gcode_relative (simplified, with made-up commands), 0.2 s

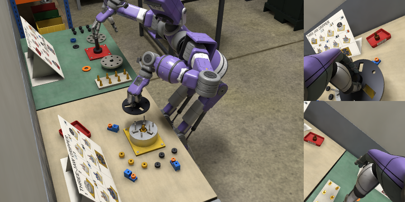R 422 -156 331, 0 0 -100, 100 0 0, 96, tips 15 -12 123, 21 106 124, 4 106 125, -13 107 122. L 437 260 162, 0 0 -100, -92 -38 0, 22, tips 15 -28 125, 24 -64 125, 7 -65 125, -10 -42 56. Base. Camera 888 1447 1211, -32 -70 -64, -90 43 -2

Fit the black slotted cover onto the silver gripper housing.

T2 G91 G1 X5.3 Y50.6 Z-2.2 A-0.2 B-0.2 C5.7 S7.0
